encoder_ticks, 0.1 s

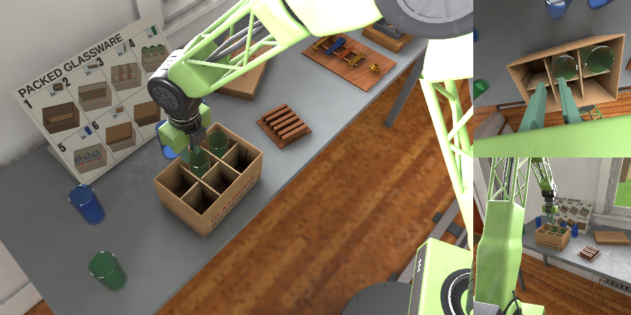R joints 4 29 110 0 41 13, 775 -48 164, 0 0 -100, -29 -96 0, 23. Torso joints 555. Base. Camera 491 384 907, 20 -52 -83, -93 -38 1
2091,2383,3296,2048,2510,2200,23,555,0,0,2048

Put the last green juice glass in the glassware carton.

2043,2394,3282,2049,2514,2247,24,555,0,0,2048
